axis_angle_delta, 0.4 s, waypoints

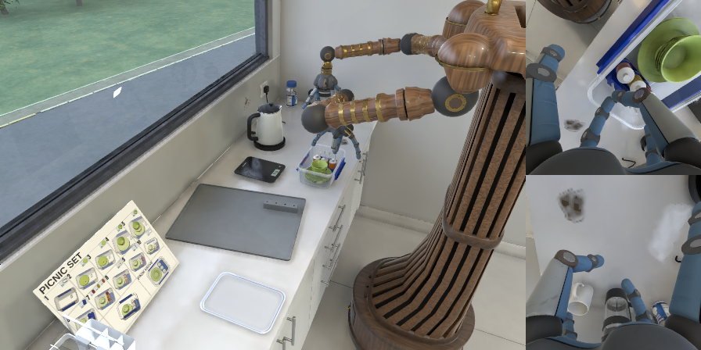R 695 -539 168, -1 2 -100, 85 -53 -2, 53, tips 0 -37 179, 146 0 158, 0 36 179, -146 0 157. L 517 -177 104, 6 -2 -100, 3 100 -2, 0, tips 0 10 178, 115 0 177, 0 -9 178, -116 0 177. Base. Camera 151 1445 1102, 35 -74 -57, -91 -42 -2

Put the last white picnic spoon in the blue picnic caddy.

right position: 0.0 0.0 0.0; gripper: 5.3; thumb: 0.0 0.0 0.0; index: 0.1 0.0 0.0; middle: 0.0 0.0 0.0; ring: 0.0 0.0 0.0
left position: -0.1 -0.1 -0.3; rotation: -0.52 -0.63 -0.58 0.2; thumb: 0.0 -0.2 -0.1; index: 0.0 0.0 0.0; middle: 0.0 0.4 -0.2; ring: 0.0 0.0 0.0
base: 0.0 0.0 0.0
